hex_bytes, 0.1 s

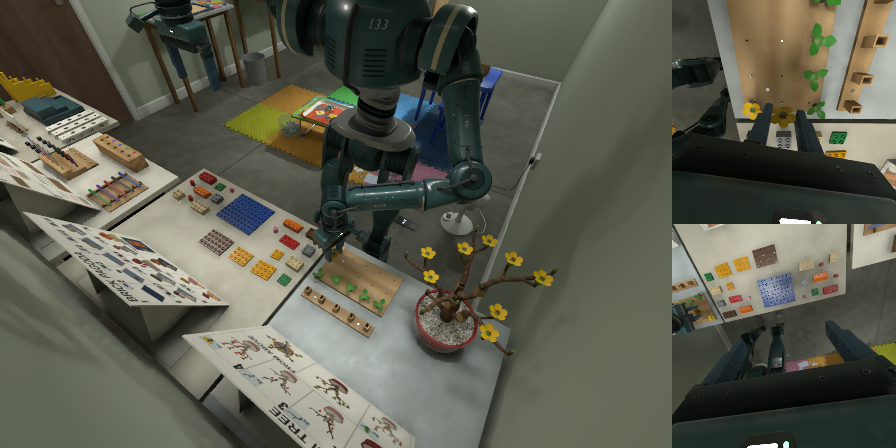R -332 325 741, 0 100 0, -83 0 56, 110. L -2 709 499, 0 100 -1, -72 -1 -70, 31. Base. Camera 779, 0 76 65, 100 -1 0

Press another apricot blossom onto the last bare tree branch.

8008008008008008000008B87FD6D68087F081BC2C800800800
